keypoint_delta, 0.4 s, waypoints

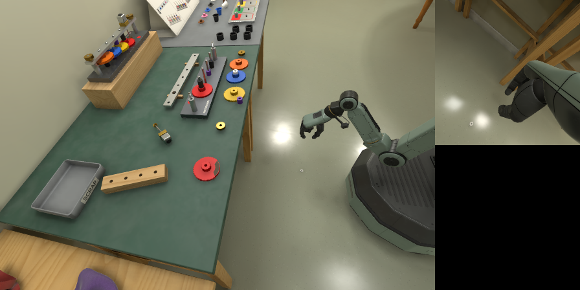R 345 935 737, 0 100 0, -98 0 19, 16, tips 19 31 148, 20 80 150, 8 53 89, -13 48 80. Base. Camera 1310, -12 78 61, 99 15 0

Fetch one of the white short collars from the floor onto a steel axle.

R500501500511500498489500502t500489502i499514502m500500500r500500500 B500500500
